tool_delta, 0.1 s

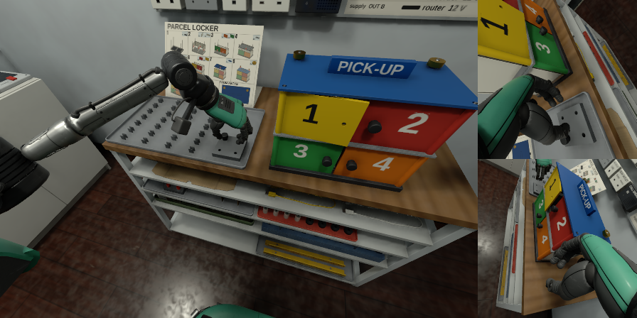R 489 197 188, 0 100 1, -70 -1 71, 25, tips 15 27 125, 24 67 126, 6 67 125, -10 41 66, -21 39 60. L -39 357 406, -13 94 32, -99 -15 4, 37, tips 15 -21 124, 24 -73 125, 6 -73 125, -10 -41 66, -21 -39 60. Base. Head 15 40. Camera 480, -3 74 67, 100 4 0

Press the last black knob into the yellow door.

R500500500500500500499t500501500i500500500m500500500r500500500l500500500 L466510526505515489501t501501500l501500499
